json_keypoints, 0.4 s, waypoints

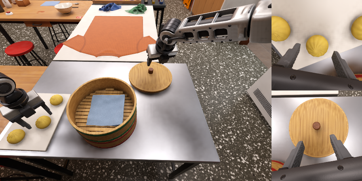R 615 -75 940, 43 11 -90, 25 -97 1, 60. L 358 409 838, -1 0 -100, 78 -63 0, 74. Base. Head 2 50. Camera 117 3 1324, 64 2 -77, 3 -100 0
{"right": {"points": [563.4, -87.5, 1047.6, 604.9, -36.1, 939.7, 625.0, -113.7, 940.3]}, "left": {"points": [358.9, 409.7, 958.4, 394.7, 379.8, 838.2, 321.6, 439.2, 838.6]}, "base": [0.0, 0.0, 0.000], "head": [0.034, 0.874]}

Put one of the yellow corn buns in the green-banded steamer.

{"right": {"points": [563.4, -87.5, 1047.6, 604.9, -36.0, 939.7, 625.0, -113.7, 940.2]}, "left": {"points": [359.6, 410.6, 927.2, 395.5, 380.7, 807.1, 322.4, 440.1, 807.3]}, "base": [0.2, 0.1, 0.000]}
